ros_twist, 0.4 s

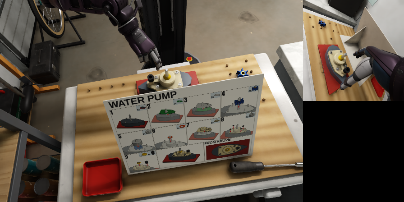R 405 -252 189, 1 -1 -100, 92 39 0, 81, tips 13 -11 103, 20 89 104, 5 90 105, -9 34 55, -18 32 51. Base. Camera 846 -351 737, -46 8 -88, 37 92 -11

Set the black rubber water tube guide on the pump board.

twist: {linear: {x: -0.015, y: -0.003, z: -0.015}, angular: {x: 0.01, y: 0.02, z: -0.05}}
gripper: {position: 0.081}
thumb: {thumb_x: 0.000, thumb_y: 0.000, thumb_z: 0.000}
index: {index_x: 0.000, index_y: 0.000, index_z: 0.000}
middle: {middle_x: 0.000, middle_y: 0.000, middle_z: 0.000}
ring: {ring_x: 0.000, ring_y: 0.000, ring_z: 0.000}
little: {little_x: 0.000, little_y: 0.000, little_z: 0.000}
cmd_vel: {linear: {x: 0.000, y: 0.000}, angular: {z: 0.000}}
